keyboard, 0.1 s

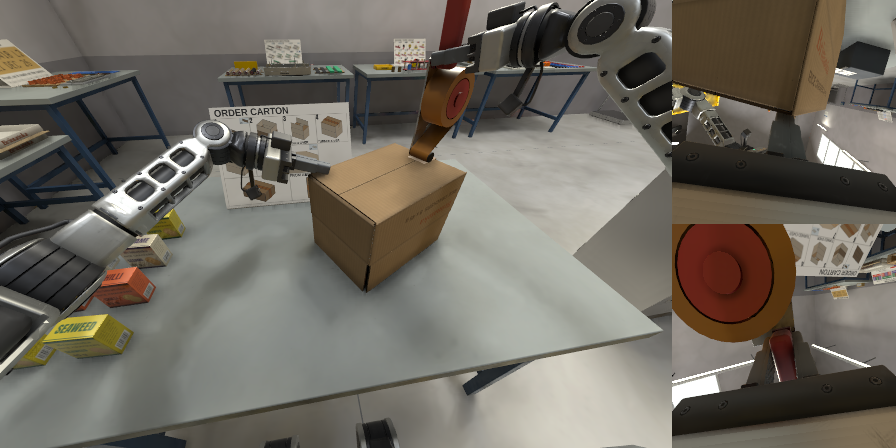R 200 46 517, -58 21 79, -78 14 -61, 22. L -26 229 435, 94 32 15, -16 -1 99, 0. Base. Head -8 42. Camera 451, 0 67 74, 100 0 0

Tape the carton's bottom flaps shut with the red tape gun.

R> a12 s10 i1 l1 x10
